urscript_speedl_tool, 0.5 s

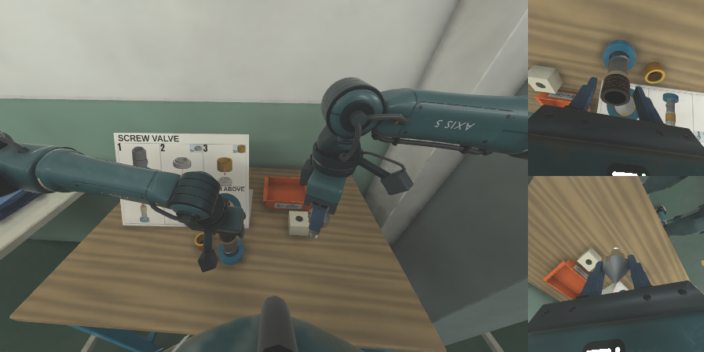R 108 276 227, 1 100 0, -47 0 -88, 40. L -94 386 268, 5 94 34, -99 0 14, 63. Base. Camera 493, 0 61 79, 100 0 0

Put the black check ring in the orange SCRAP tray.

speedl(in_tool([0.000, 0.000, 0.000, 0.00, 0.00, 0.00]), a=5) # right
rq_move(187) # right
speedl(in_tool([0.000, 0.000, 0.001, 0.00, 0.00, 0.00]), a=5) # left
rq_move(179) # left
set_base([0.000, 0.000, 0.000])
